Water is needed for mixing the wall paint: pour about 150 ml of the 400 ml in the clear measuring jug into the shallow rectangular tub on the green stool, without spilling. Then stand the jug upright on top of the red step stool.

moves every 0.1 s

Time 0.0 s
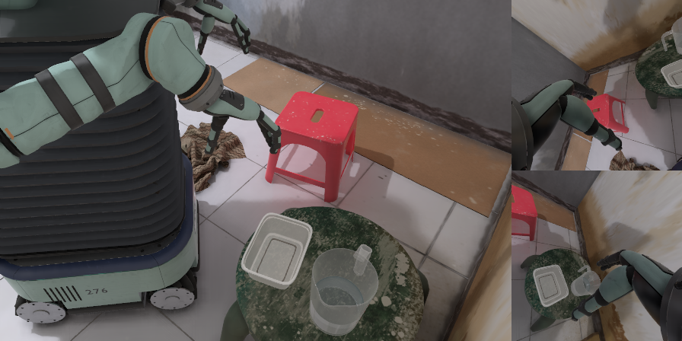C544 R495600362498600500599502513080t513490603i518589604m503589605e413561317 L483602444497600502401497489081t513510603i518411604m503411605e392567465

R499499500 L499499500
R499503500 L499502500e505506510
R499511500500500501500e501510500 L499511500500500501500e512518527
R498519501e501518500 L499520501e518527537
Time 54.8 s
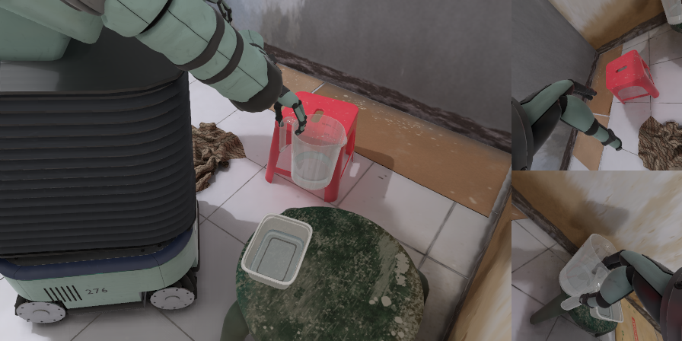C544 R521644432514598489573482434042t513511604i518565606m504566605e500583384 L469624523496600502401497489081t513510603i518411604m503411605e382541525

R498497500499497499500
R497497501499494499500
R496497501500489499500
R495497501500485499500
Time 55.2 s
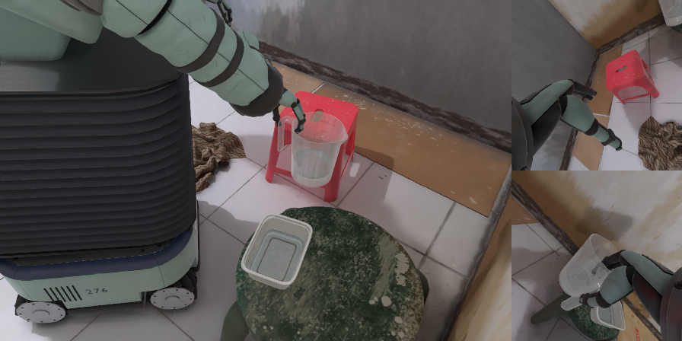C544 R520644433515598491581482444042t513511604i518565606m504566605e500584382 L469624523496600501401497489081t513510603i518411604m503411605e382541525

R496497504500484499500
R497497507500484499500
R497497510500484499500
R498498512500484499500
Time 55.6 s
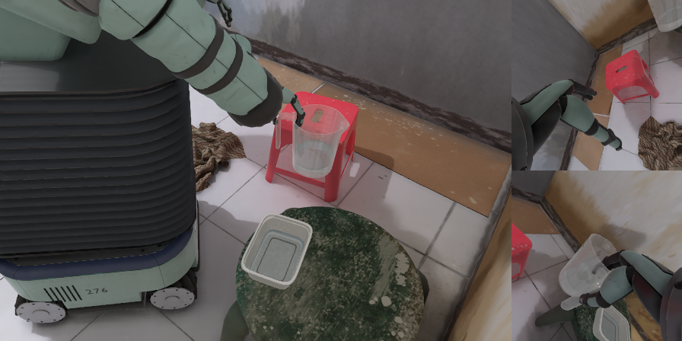C544 R520644436517598494591482463042t513511604i518565606m504566605e500586378 L469624523496600501401497489081t513510603i518411604m503411605e382541525

R499498513500484499500
R500498514500483499500e500502496
R502498516500482499500e501501497
R503498517500482499500e500501497
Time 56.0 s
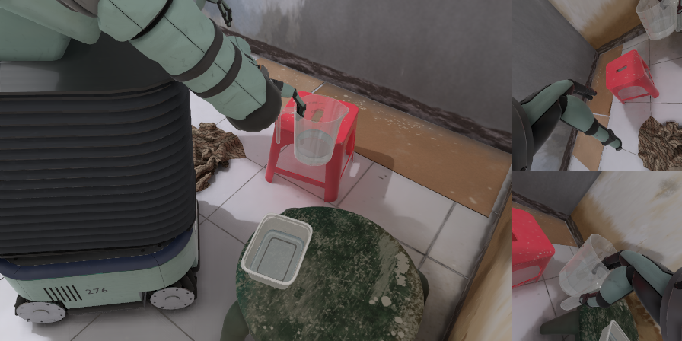C544 R521645444517598499598483491042t513511604i518565606m504566605e499587376 L469624523496600501401497489081t513510603i518411604m503411605e382541525

R503498518501482499500t503527494m499489497e500500497
R504499519501482500500e501500498
R506499520501482500500e501499500
R507500520501483499500e502498501
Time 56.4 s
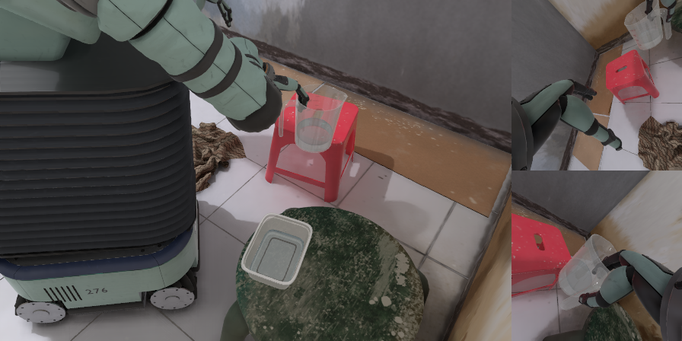C544 R524646453516599504597483518042t513511604i518565606m504566605e499587376 L469624523496600502401497489081t513510603i518411604m503411605e382541525

R508500520501483499500e502497502
R508500520502483499500e502497503
R508500521502484499500e502496505
R509501520501485500500
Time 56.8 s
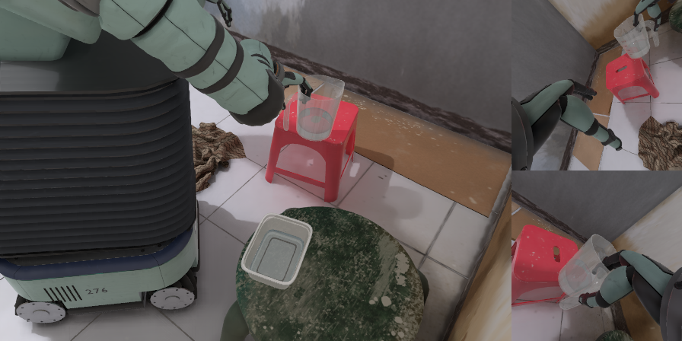C544 R528648462514599508590483541042t514511605i518565606m503566605e500586378 L469624523496600502401497489081t513510603i518411604m503411605e382541525

R510502519501486500500
R509501519502486499500
R508502518501487499500
R508502517501489500500
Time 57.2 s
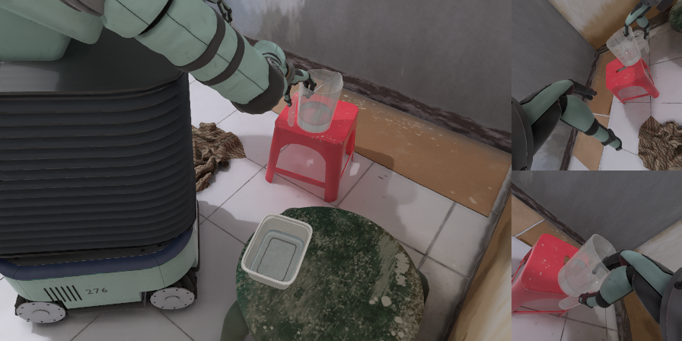C544 R532650471512599511580484558042t514511605i518565606m503566605e500583383 L469624523496600502401497489081t513510603i518411604m503411605e382541525

R508502515501490500500
R507501514502491499500e489500514
R506500512502493499500e482505513
R504500508501495499500e482505512
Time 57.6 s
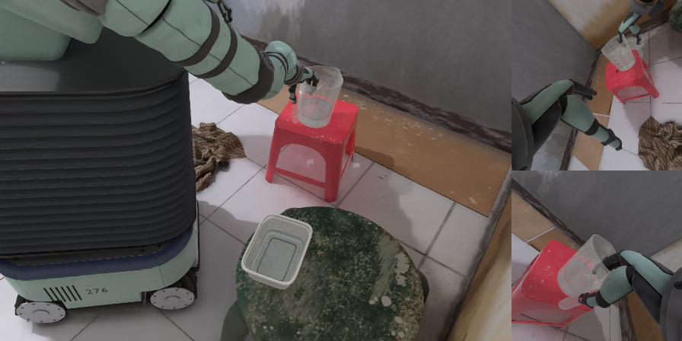C544 R535652477510599513572484568042t514511605i517565606m503566605e496583389 L469624523496600502401497489081t513510603i518411604m503411605e382541525

R503500505501497499500e486503510
R502499503501498499500e491501508
R500498501t500527494e495501505
hold
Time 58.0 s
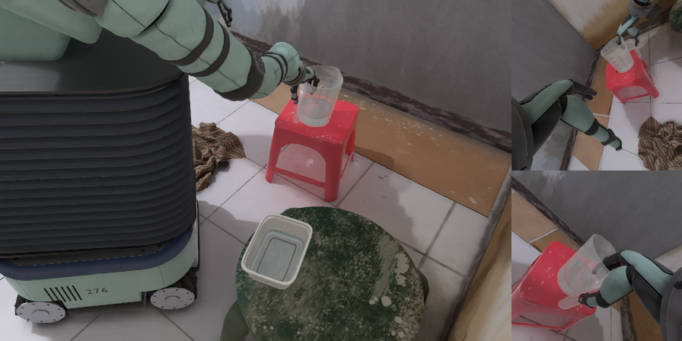C544 R536653478509599513570484570042t513511605i517565605m503566605e492584392 L469624523496600501401497489081t513510603i518411604m503411605e382541525

hold
hold
R499496499502500499500
R499497500
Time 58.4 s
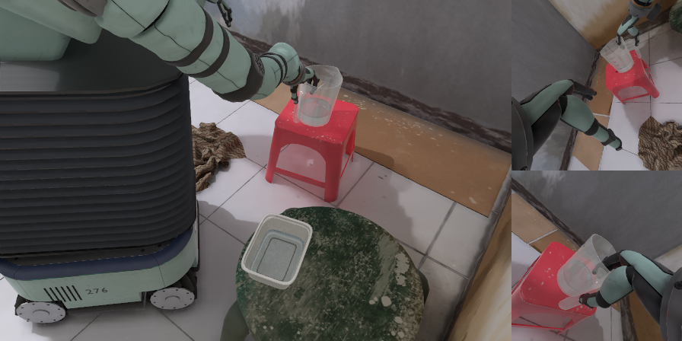C544 R536653478509598514570483569042t513511604i517565605m503566605e492584392 L469624523496600501401497489081t513510603i518411604m503411605e382541525

R499499499501500498500
R497501499500500497500
R496502500e499497507
R497503500500500498500e500495508
